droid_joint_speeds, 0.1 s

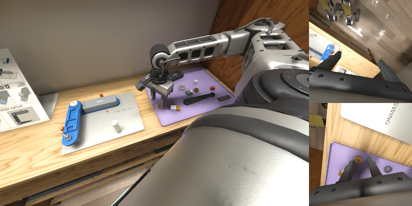R joints 87 75 -98 128 -98 82 -46, 331 -285 59, 0 0 -100, 99 17 0, 41. L joints 3 126 27 112 135 -99 34, 300 310 354, 0 0 -100, 0 100 0, 110. Torso joints 366. Base. Head -42 50. Camera 97 -52 434, 48 -43 -77, -67 -74 0

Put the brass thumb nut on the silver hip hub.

[-0.13, 0.08, -0.08, -0.02, -0.13, -0.15, -0.04, 0.62, 0.01, 0.00, 0.00, 0.01, 0.01, 0.00, 0.01, 0.00, 0.000, 0.000, 0.000, 0.00, 0.00, 0.00]
